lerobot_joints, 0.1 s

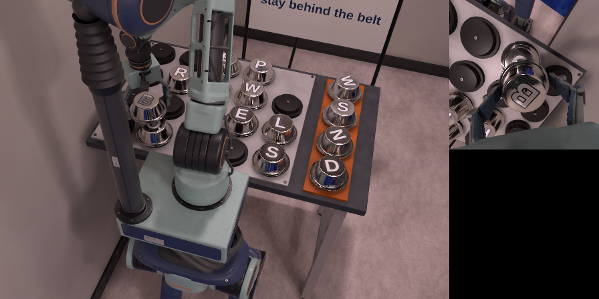R joints -3 35 48 122 -40 42 34, 327 272 80, 0 -1 -100, -69 72 -1, 115. Torso joints 359. Base. Camera -604 -212 1127, 62 15 -77, 27 -96 3
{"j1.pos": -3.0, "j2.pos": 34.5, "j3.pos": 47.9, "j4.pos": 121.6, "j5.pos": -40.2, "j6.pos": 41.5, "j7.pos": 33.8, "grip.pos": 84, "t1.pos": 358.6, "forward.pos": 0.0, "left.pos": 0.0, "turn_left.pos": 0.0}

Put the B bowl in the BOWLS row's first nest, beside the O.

{"j1.pos": -11.7, "j2.pos": 38.1, "j3.pos": 47.8, "j4.pos": 116.4, "j5.pos": -41.6, "j6.pos": 43.7, "j7.pos": 36.7, "grip.pos": 78, "t1.pos": 358.8, "forward.pos": -0.2, "left.pos": 0.0, "turn_left.pos": 0.0}
